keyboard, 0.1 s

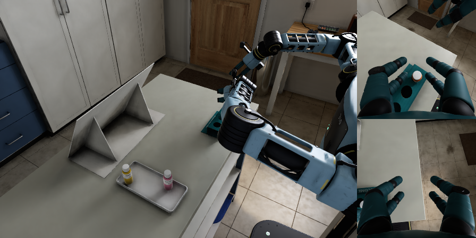R 275 601 1043, -47 82 34, 59 0 81, 54, tips 19 -35 131, 19 35 131, -19 35 131, -19 -35 131. L 212 630 889, -4 68 73, 100 0 5, 37, tips 19 26 131, 19 -26 131, -19 -27 131, -19 27 131. Base. Camera 757, -1 65 76, 100 1 0

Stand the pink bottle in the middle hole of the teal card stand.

L> a12 r1 s17 q2
